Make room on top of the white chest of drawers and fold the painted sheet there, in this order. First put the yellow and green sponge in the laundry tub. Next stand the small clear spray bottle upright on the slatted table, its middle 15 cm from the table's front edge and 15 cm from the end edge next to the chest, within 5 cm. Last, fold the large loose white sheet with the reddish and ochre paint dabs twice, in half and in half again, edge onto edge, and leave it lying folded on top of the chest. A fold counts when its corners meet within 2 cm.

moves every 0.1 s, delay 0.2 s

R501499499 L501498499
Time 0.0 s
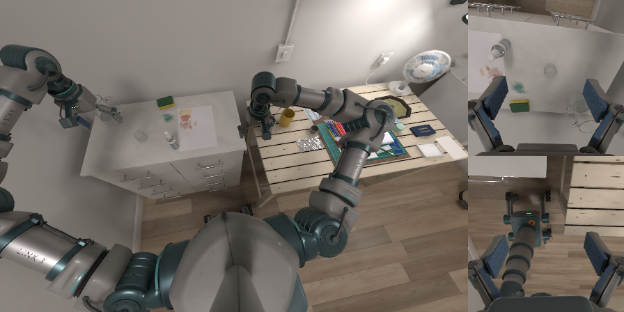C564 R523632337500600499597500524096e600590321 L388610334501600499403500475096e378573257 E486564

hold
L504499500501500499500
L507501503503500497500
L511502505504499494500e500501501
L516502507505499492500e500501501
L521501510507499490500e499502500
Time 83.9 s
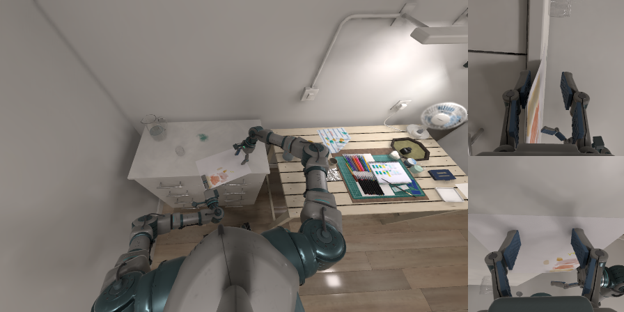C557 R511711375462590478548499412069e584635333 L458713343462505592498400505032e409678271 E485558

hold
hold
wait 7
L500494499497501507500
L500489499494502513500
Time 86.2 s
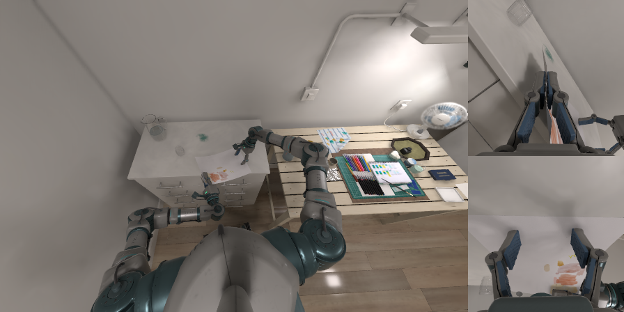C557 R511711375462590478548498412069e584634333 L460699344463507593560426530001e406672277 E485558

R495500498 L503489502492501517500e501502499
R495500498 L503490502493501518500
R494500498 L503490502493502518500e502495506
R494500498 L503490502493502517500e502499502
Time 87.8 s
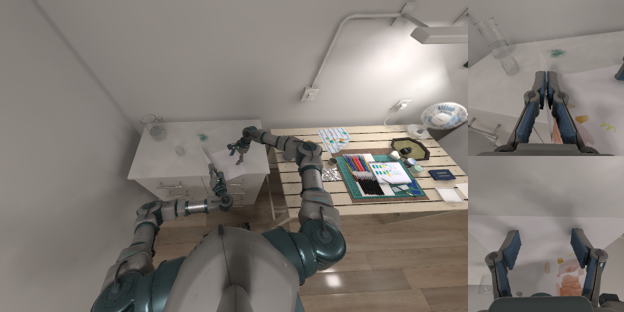C557 R503711374462590478548498412069e578635334 L471687351462509592589532533001e415670284 E485558

R495500498 L513497506493501516500
R495500499 L513497506493501515500
R495500499 L514498506493502515500
R496500498 L515500506493502515500
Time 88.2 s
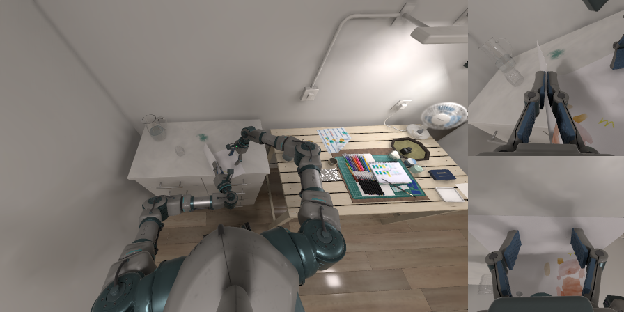C557 R501711374462590478548498412069e576635335 L477687354462509592578556527001e421667289 E485558

R497500498 L516502506494502515500
R497500498 L517503506494502514500
L518504507494501514500
L518505507494501513500
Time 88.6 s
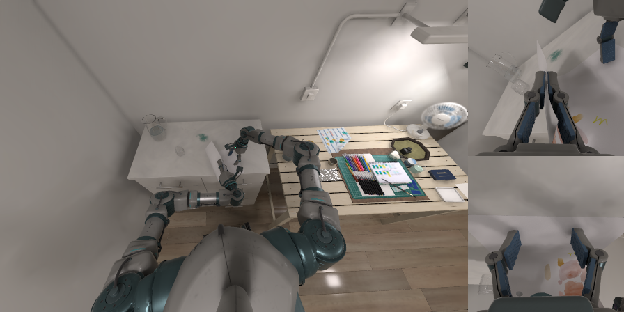C557 R500712374462590478548498412069e575635335 L484687357462509592563575519001e428664293 E485558

L518506506494502512500
R500499499501499500504 L518506506494502511500
R505492501 L518507506495502511500
R512482503500500500507 L518508506495502510500
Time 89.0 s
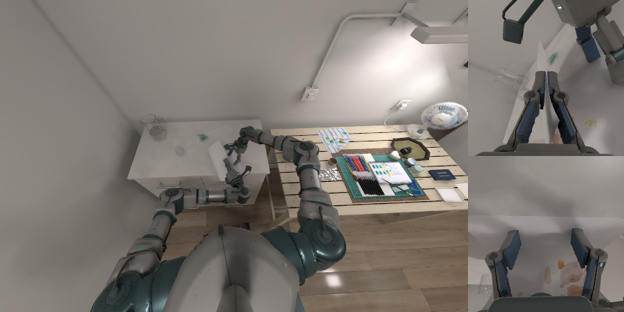C557 R499711374462590478548498412069e575635335 L492690361462509592547588511001e438663295 E485558

R517468506 L518509506495501509500
R516459505 L516510505496501509500
R503456499 L513514503496502508500
R488457493501500498500 L510517503497501506500
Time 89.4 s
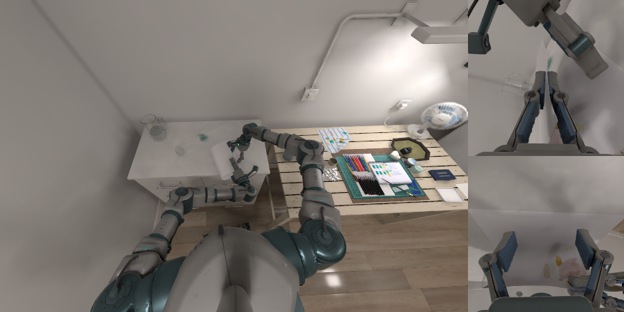C558 R504704376462590478548499412078e580632334 L500694364461510592532595503001e448662295 E485558

R479472489503502492500 L508519503497501505500
R476489488506503487500 L507519501497501504500
R473498486507503485500 L504512500
R471502485508504484503
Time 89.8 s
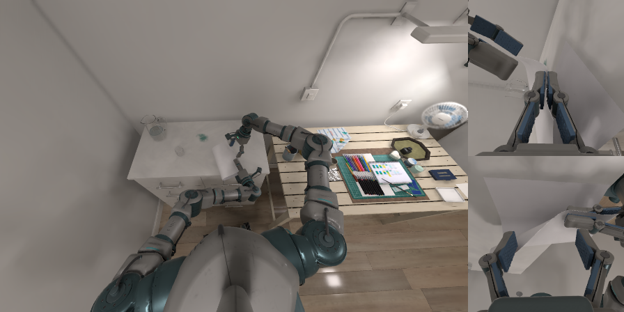C558 R500689374469593482546498411078e577621336 L505703366461510592521598498001e458665292 E485558

R472503486508504485500 L499498499500501500500
R475503487507503486500
R480502489505503489500
R486501492504502492500
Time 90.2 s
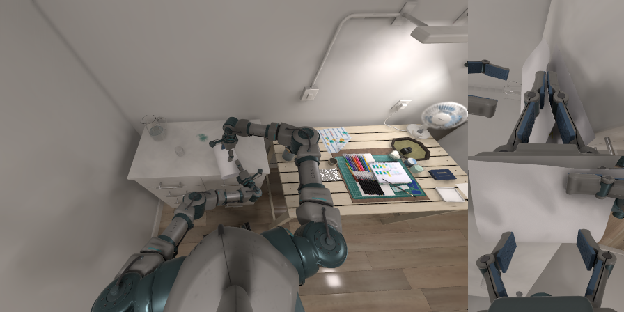C558 R490690369488599493541498409081e566617339 L506706366462511592520598497001e459665291 E485558

R493499496
R499498498501500499500
hold
hold
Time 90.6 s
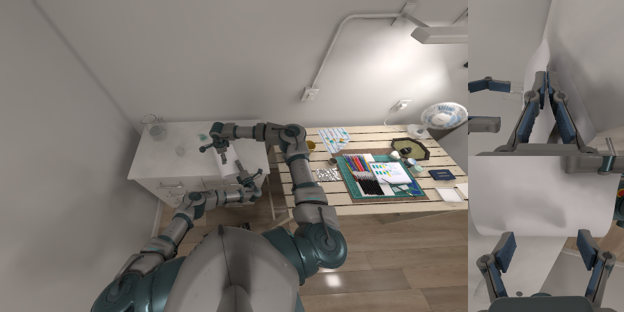C558 R484691366500600499538499408081e556616340 L507706367462510592520598497001e460665292 E485558

R499499498
hold
R498499498
R497499497
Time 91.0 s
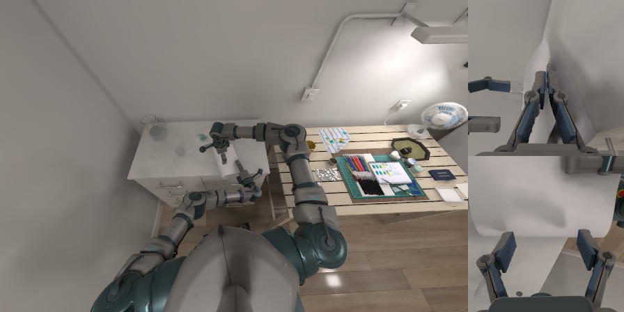C558 R484691366500600499538499408081e556615340 L507706367462511592520598497001e459665291 E485558

hold
hold
hold
R497508499500500500505 L499499498
R495519500500500500510 L498499498
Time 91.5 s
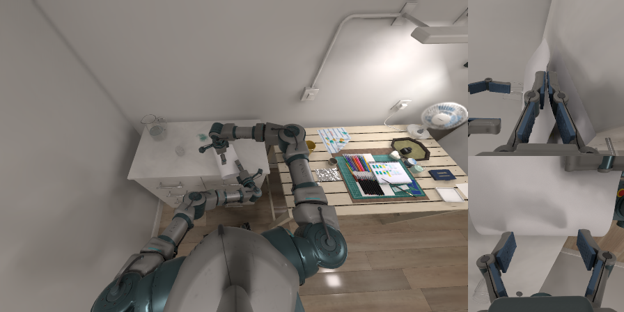C558 R483691366500600499538499408081e556616340 L507706367462511592520598497001e459665291 E485558

R491528498e485515499 L497499498
R487532496
R485529494 L498498498
R486524494 L498498498
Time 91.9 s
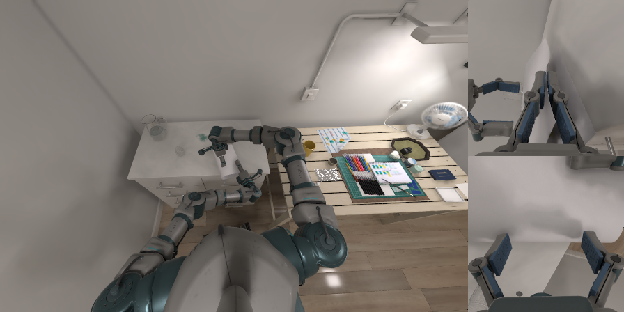C558 R481699366500600498538498408091e552620339 L506706366462511592520598497001e459665291 E485558

R488518494
R491513495
R494511496
R497508498
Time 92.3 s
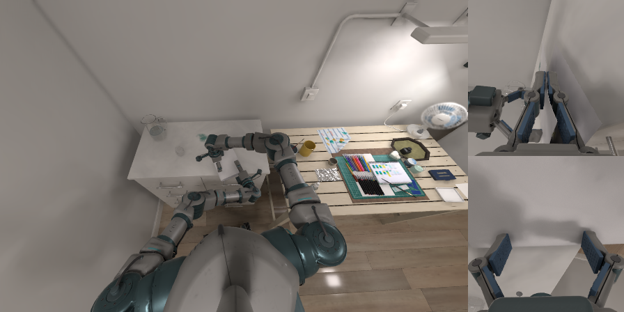C558 R476711364500600498538498408091e545627338 L506706366462511592520598497001e458665292 E485558

R499504499
hold
R500500499500500500497
R500500499500500500496
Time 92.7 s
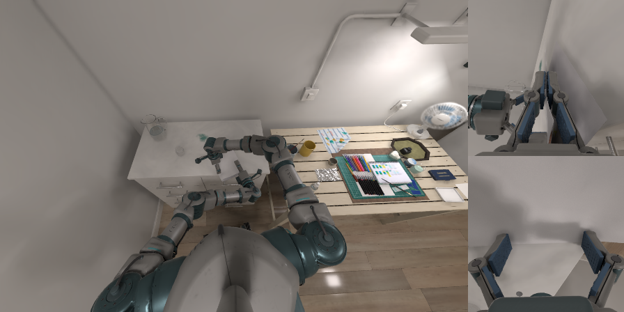C557 R474715363500600498538498408091e543629338 L506706366462511592520598497001e459665292 E485558

R500500498500500500509
hold
hold
hold
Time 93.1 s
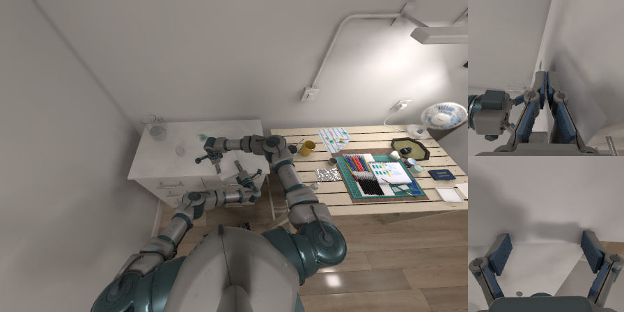C557 R474715363500600498538498408090e543629338 L506706366462510592520598497001e459665292 E485558

hold
L500498499500500500510
R499500499 L500498499500500500507
hold
hold
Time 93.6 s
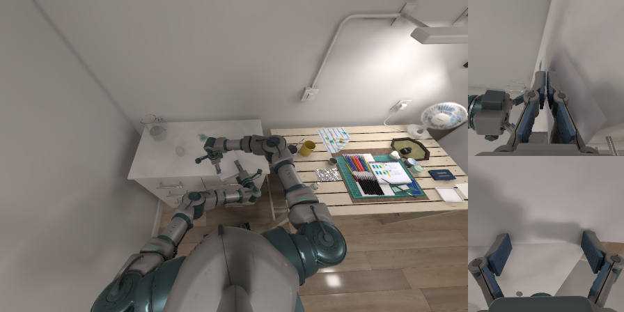C557 R474715363500600498538498408090e543629338 L506706366462511592520598497005e459665292 E485558

L498498499500500500507
hold
hold
hold
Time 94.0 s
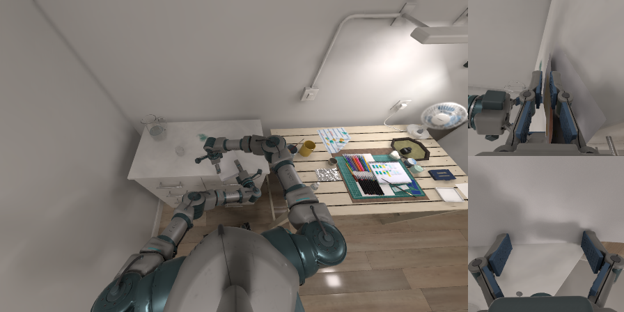C557 R474715363500600498538498408090e543629338 L506706366462511592520598497014e459665292 E485558

R497500503 L500499497
R492499512 L502499495
R488499519 L504498492
R487499522 L504498491
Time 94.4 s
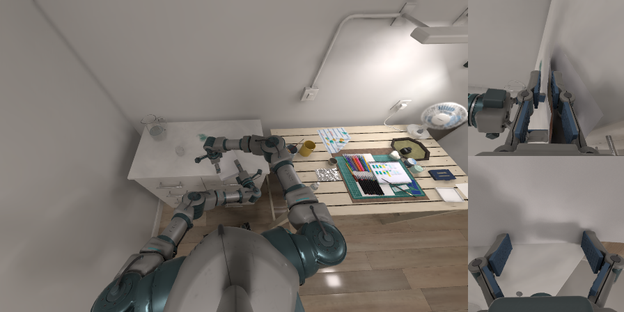C557 R473715365500600498538498408090e542629338 L506706366462511592520598497014e458665292 E485558

R487499521 L505499490
R488499519 L505499490
R491498513 L505498491
R496498506 L504498493
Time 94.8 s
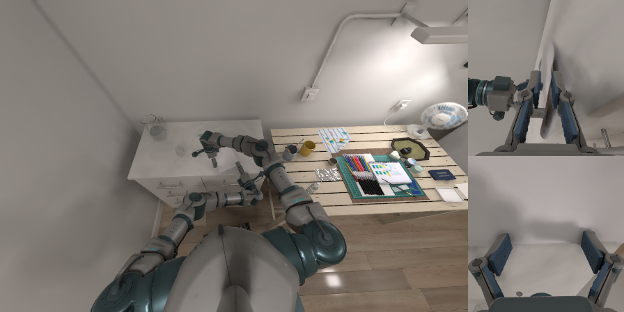C557 R468715374500600498538498408090e532632335 L508706362462511592520598497014e459666291 E485558

R499499501501500500500 L502498495
hold
hold
hold
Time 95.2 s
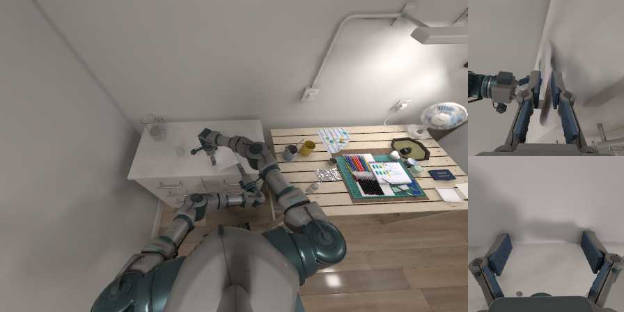C557 R466715377500600498538498408090e526633332 L510706360462511592520598497014e461667290 E485558

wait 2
R500491498 L500495496501499496500
R500483498 L501490493501499491500
R500479498 L502486490502498487500
R499481500500500500506 L501484488503497484503
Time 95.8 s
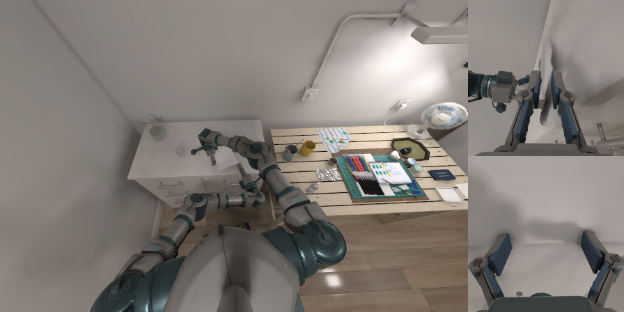C558 R466714377500600498538498408090e527632333 L510705359462511592522598497014e461667290 E485558

R497486512 L498486486504497483500
R494494521 L493488486505497483505
R496510515 L489490486506497483500
R498521503 L485493486507497484504e482515490
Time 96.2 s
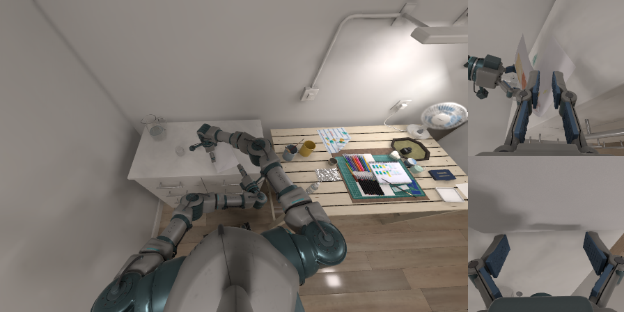C557 R466707380500600498538499408096e526629333 L510700355462517591543590502017e456667291 E485558

R500521498 L484494486508497484500e481523482
R501515496e467516474 L483494485509497484503e481526477
R502506495e479509482 L483494484509496484500e483526474
R501499496e496502496 L483495485509496484504e485525471
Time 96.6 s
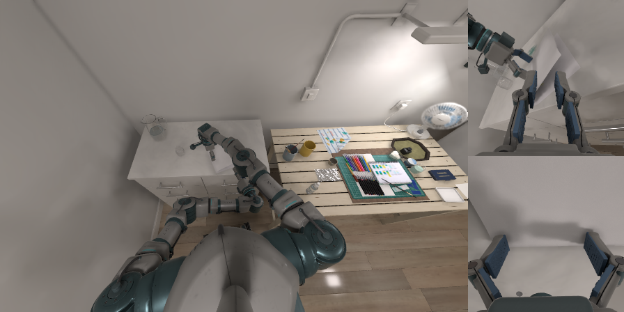C558 R465714384500600497538497408096e511636324 L506697349463518591565575512024e448674286 E485558

R500491498e521493517 L484495486508497484500e487524469
R501482498e534487526 L483496486508497484504e487522468
R504477497 L483496486509497484500e487515475
R503476496 L484497486509497485504
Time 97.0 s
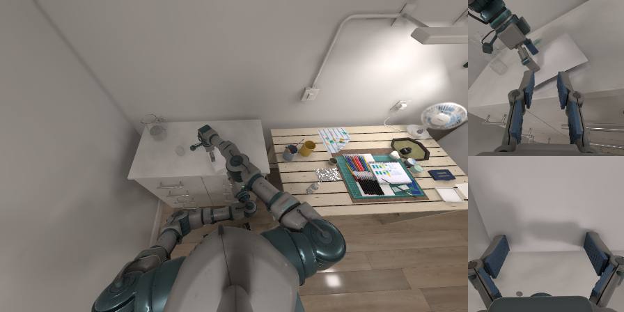C557 R464714385500600498538498408096e510636323 L499695343463517591581555523031e442685274 E485558

R506483486 L486498488507497487500
R510489476 L488499491506497488500
R513493470 L488499492506497489500
R515499465 L487499491506498487500
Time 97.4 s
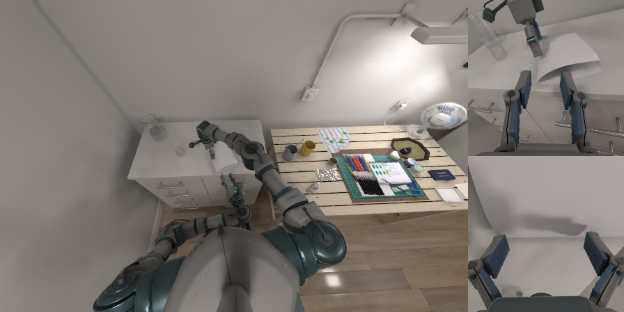C557 R466706382501600499538499408096e524630332 L491694337463515592590532531039e436690265 E485558

R515507463 L485499490508498485504
R509517476 L484500490508497484500
R503524491 L484501491508497484500
R500523498 L483502492508498484500
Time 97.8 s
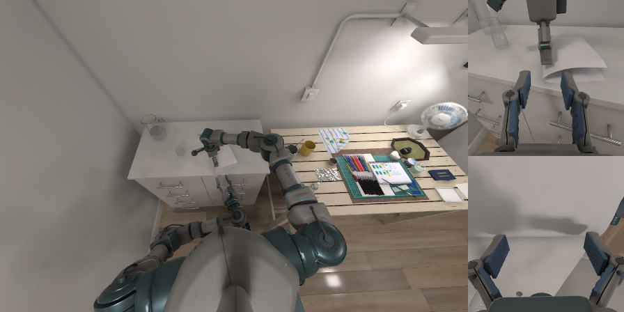C557 R471706368500600500538500408096e541626338 L485694334463514592593509536043e430692260 E485558

R500516499 L483502492508498484504
R500507499 L484502492508498484500
L485502493508498484500
L483503494508497484500
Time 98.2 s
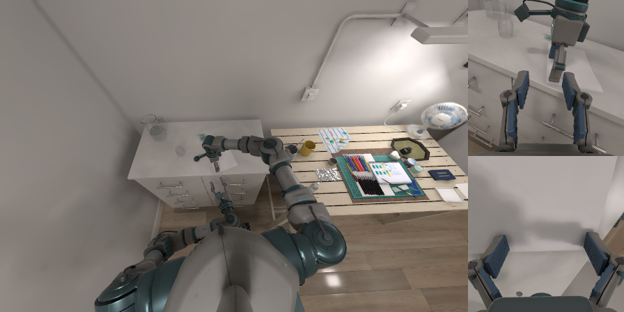C557 R472715366500600498538498408096e540632337 L478695331463513592590482539047e424693253 E485558

R500501499 L483504494508497484504
L484504493508498483500e485499489
L484503493508498484500
L483503494508498484500
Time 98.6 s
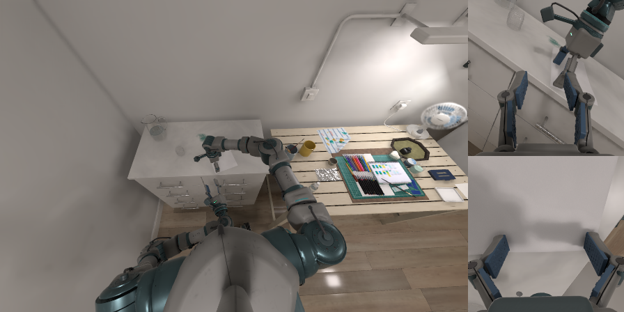C557 R472715367500600499538499408096e540632337 L471697328463511592581455538051e418694247 E485558

L484504494508498484504
L485504493508498485500
L485503494507498485500
L488502496505498488500
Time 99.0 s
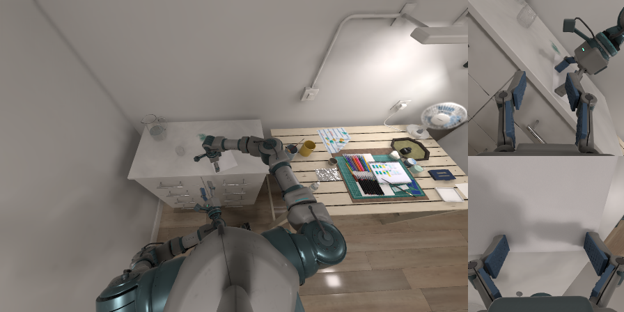C557 R472715367500600499538499408096e540632337 L464699326463510592566433534055e412693242 E485558

L492501496504498492500
L496499498502499496500
L499499499501500499500
hold
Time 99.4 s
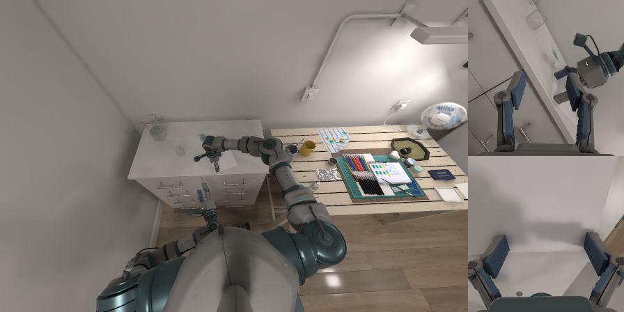C557 R472715367500600499538499408096e540632337 L459701324462509592551419529055e408692237 E485558

hold
hold
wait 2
L501499500
hold
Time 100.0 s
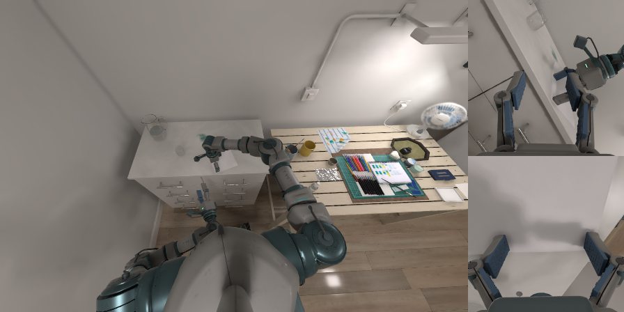C557 R472715367500600499538498408096e540632337 L458701324462509592550418528055e408692237 E485558

hold
hold
R500493499
R500483498
R500474499
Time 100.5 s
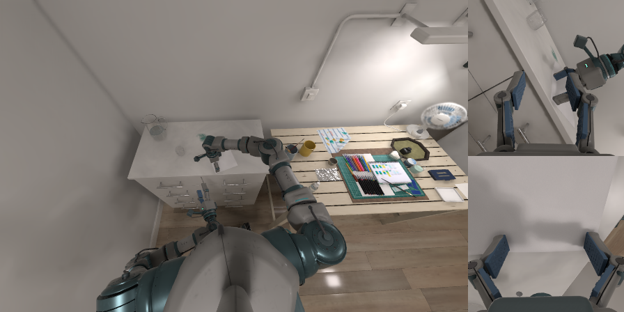C557 R472715367500600498538498408096e540632337 L458701324462509592550418528055e408692237 E485558

R501472499
R503478498500504501500
R504486498499508503500
R505487498499512504500
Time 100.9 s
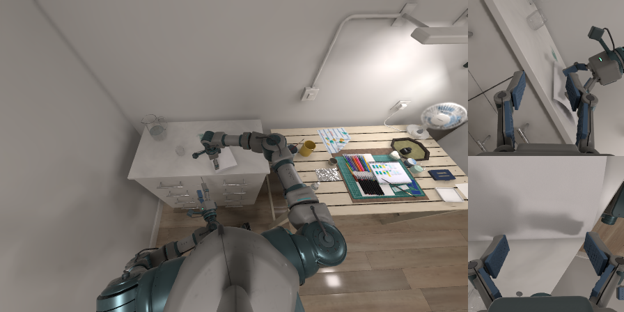C557 R472705366500600499538499407096e543627338 L459701324462509592550418528055e408692237 E485558

R506485497500515505500
R507483497500516506500
R508485497499516506500
R509487497499517506500
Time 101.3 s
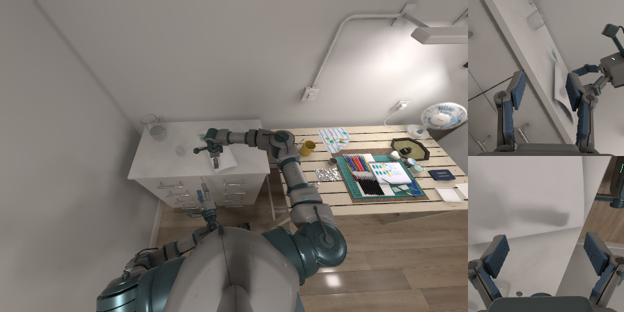C557 R474699366493600499519501402096e549623339 L459701324462509592550418528055e409692237 E485558

R509490497500517506495
R507494497501517505500
R505496498502517504493e513496499
R505497498502517504500e512496499
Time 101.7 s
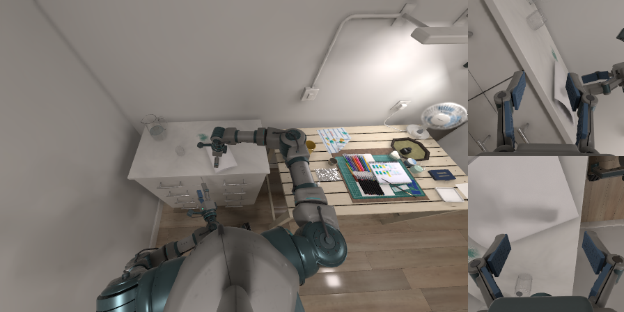C557 R478695365485599502493501400091e559621340 L458701324462509592550418528055e408692237 E485558

R505497498502517505495e512498499
R506498498503517505500
R506498498503517504496
R506499498502517504500
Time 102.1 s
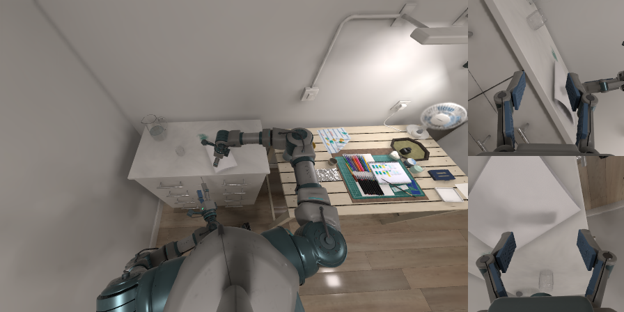C557 R480694364480597510467503406081e565620340 L458701324462509592550418528055e408692237 E485558

R505500497502517505495
R506500498503517505500
R506500498503517504495
R506500498503517504500
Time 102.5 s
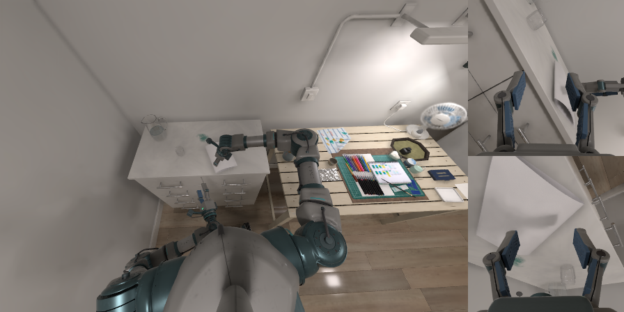C557 R482694364478595520443503418072e569621339 L458701324462509592550418528055e408692237 E485558

R506500498503517504495
R506500497503517504500
R506500497503517505496
R507500498503517504500e504505499
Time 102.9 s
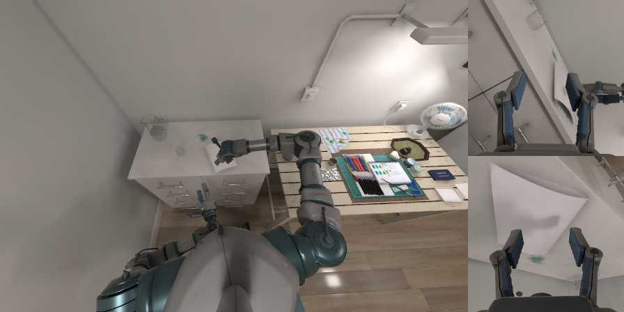C557 R485695364478593530423503436062e573623338 L458701324462509592550418528055e408692237 E485558

R506500498502516504500e500502500
R504499498502512503500e499502500
R503499499502508502500e501505499
R502499499501504501500
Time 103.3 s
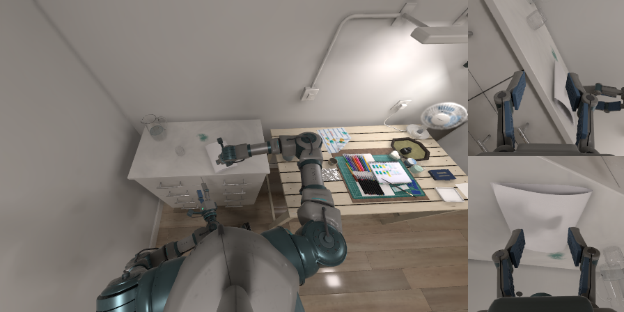C557 R487695363481590538410499457058e574624338 L458701324462509592550418528055e408692237 E485558

R501499499500502500497
hold
hold
hold
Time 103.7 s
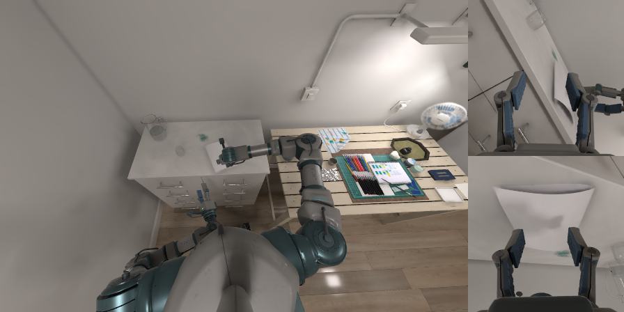C557 R488695363482590540407499462056e575626337 L458701324462509592550418528055e408692237 E485558

hold
hold
hold
R501498499
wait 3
R500508501500499500506
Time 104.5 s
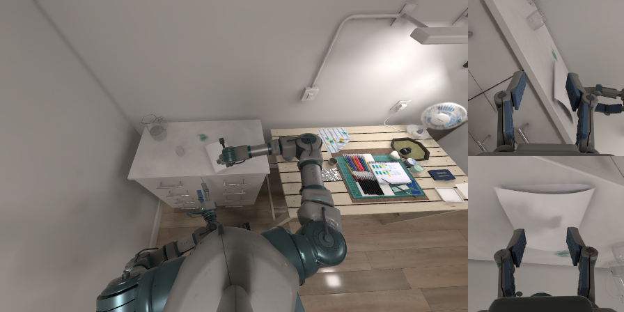C557 R488695363482590540407499462055e575625337 L458701324462509592550418528055e408692237 E485558

R499517502500499500511
R499522503500499500500
R499522502
R500519501
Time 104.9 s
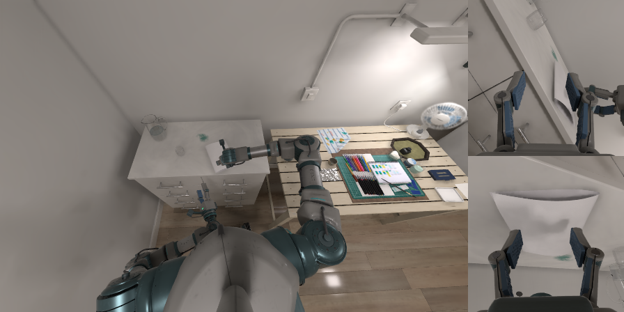C557 R488700364482590540408499461066e574628337 L458701324462509592550418528055e408692237 E485558

R500515500e497508499
R500513499e497505500
R500511499
R500506499 L499499499500500499500
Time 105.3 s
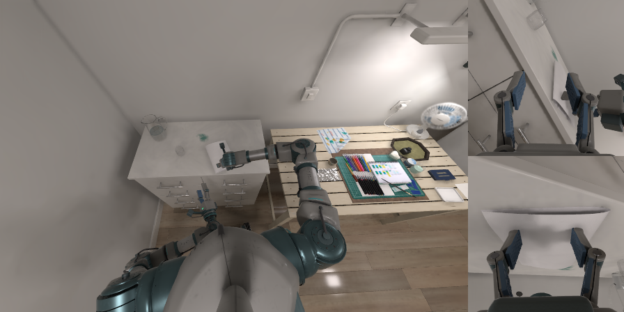C557 R488709365482590540408498461066e573632337 L458701324462509592550418528055e408692237 E485558

R501501499500499500500 L499500499501500498500
R502500500500496500500 L498501498502500497500
R504500501500493500500 L497501498502500496500
R507500501500489501500 L497501498502499496500
